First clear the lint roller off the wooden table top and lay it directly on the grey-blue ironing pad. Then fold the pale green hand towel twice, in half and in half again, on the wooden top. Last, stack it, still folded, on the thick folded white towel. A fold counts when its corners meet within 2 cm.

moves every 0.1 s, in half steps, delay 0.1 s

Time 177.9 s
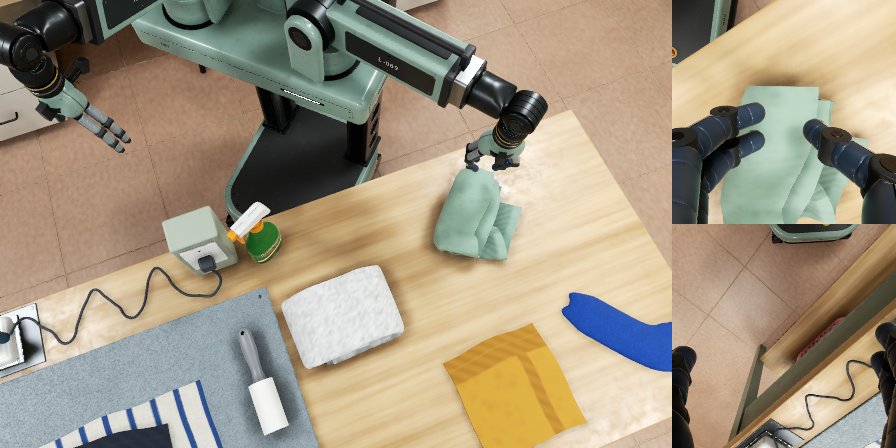C570 R374714381500600500591500459126t500425646i512574647m488574647e384663402 L580753378499600508598503480027t500523646i512478647m488478647e559692387

L500512500
L501528502
L501546504502500499500
L502556506
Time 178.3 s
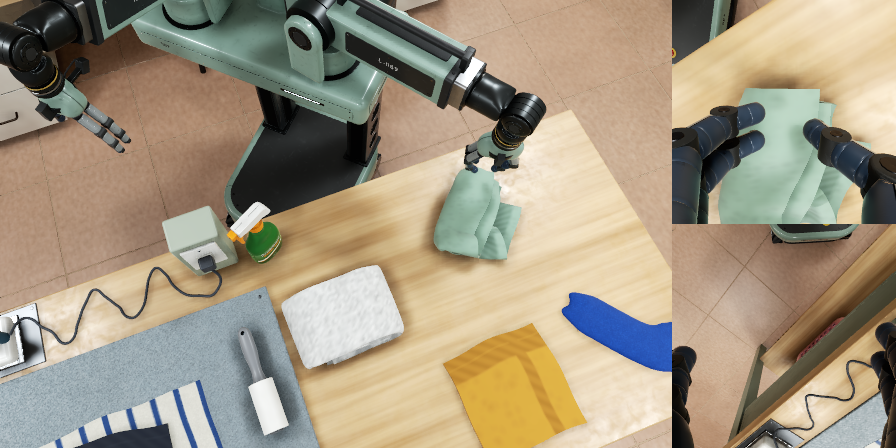C570 R374714381500600500591500459126t500425646i512574647m488574647e384663402 L580756378499600508598503480027t500523646i512478647m488478647e560694387

L501556504
L501550502
L500542500
L500536500
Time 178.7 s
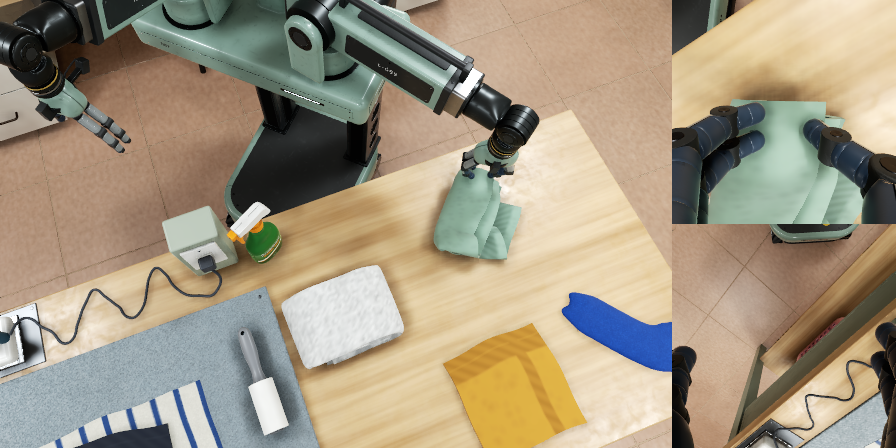C570 R374714381500600500591500459126t500425646i512574647m488574647e384663402 L580765379499600509598503480027t500523646i512478647m488478647e560701387

L498524501
hold
hold
hold
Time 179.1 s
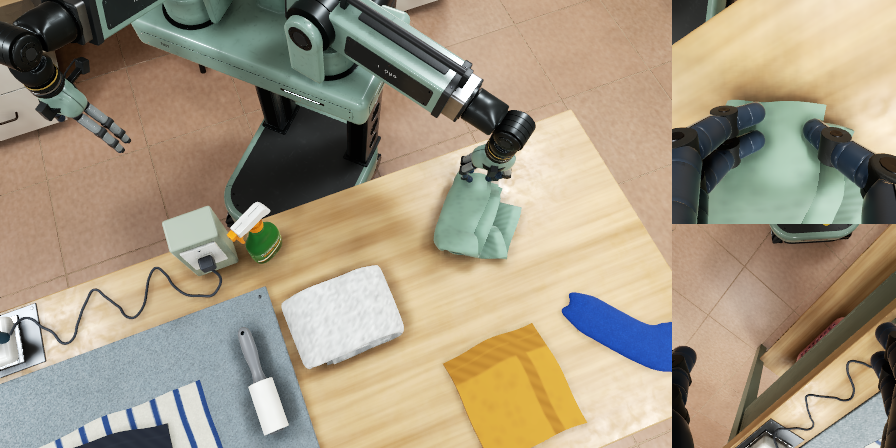C570 R374714381500600500591500459126t500425646i512574647m488574647e384663402 L580769379499600509598503480027t500523646i512478647m488478647e560705387

Lm500499500
L500502500502500506500
L502508499505500517500
L502512499504500522500
L502510499
